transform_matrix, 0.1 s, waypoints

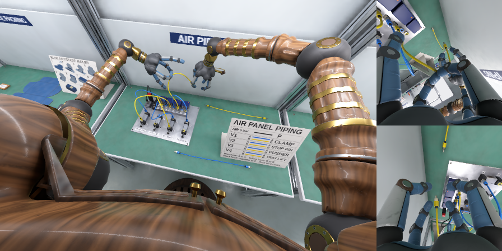R 802 122 247, 12 22 -97, -79 62 5, 58, tips 0 -39 179, 39 0 179, 0 39 179, -39 0 179. L 748 295 319, 14 -81 -57, 97 22 -6, 0, tips 0 7 164, 116 0 177, -1 -10 164, -116 0 177. Base. Camera 104 21 870, 49 13 -86, 25 -97 0
right matrix: -0.608 -0.785 0.116 0.802 -0.754 0.617 0.224 0.122 -0.247 0.049 -0.968 0.247; gripper: 0.058; thumb: 0.000 -0.039 0.179; index: 0.039 0.000 0.179; middle: 0.000 0.039 0.179; ring: -0.039 0.000 0.179
left matrix: -0.174 0.974 0.144 0.748 0.550 0.217 -0.806 0.295 -0.817 -0.061 -0.574 0.319; gripper: 0.000; thumb: 0.000 0.007 0.164; index: 0.116 0.000 0.177; middle: -0.001 -0.010 0.164; ring: -0.116 0.000 0.177
base: 0.000 0.000 0.000

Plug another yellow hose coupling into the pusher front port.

right matrix: -0.577 -0.808 0.115 0.808 -0.782 0.588 0.208 0.126 -0.236 0.031 -0.971 0.266; middle: -0.001 0.039 0.178
left matrix: -0.175 0.974 0.144 0.748 0.549 0.218 -0.807 0.295 -0.817 -0.062 -0.573 0.319; thumb: 0.000 -0.011 0.146; index: 0.115 0.000 0.177; middle: 0.000 0.019 0.138; ring: -0.115 0.000 0.178
